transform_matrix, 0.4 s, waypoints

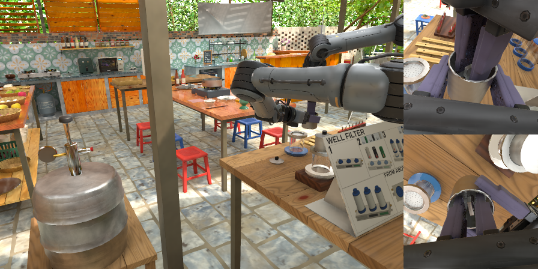R 580 -78 1042, 0 0 -100, -76 65 0, 18. L 581 -79 1032, 8 -96 -26, -100 -9 0, 60. Base. Camera -286 798 1354, 87 -38 -32, -41 -91 -3
right matrix: -0.649 -0.761 -0.003 0.580 -0.761 0.649 0.003 -0.078 0.000 0.004 -1.000 1.042; gripper: 0.018
left matrix: 0.023 -0.996 0.084 0.581 -0.258 -0.088 -0.962 -0.079 0.966 0.001 -0.259 1.032; gripper: 0.060
base: 0.000 0.000 0.000

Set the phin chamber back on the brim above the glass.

right matrix: -0.153 -0.988 -0.005 0.581 -0.988 0.153 0.001 -0.078 0.000 0.005 -1.000 1.060
left matrix: 0.024 -0.996 0.084 0.581 -0.258 -0.087 -0.962 -0.079 0.966 0.001 -0.259 1.032; gripper: 0.051
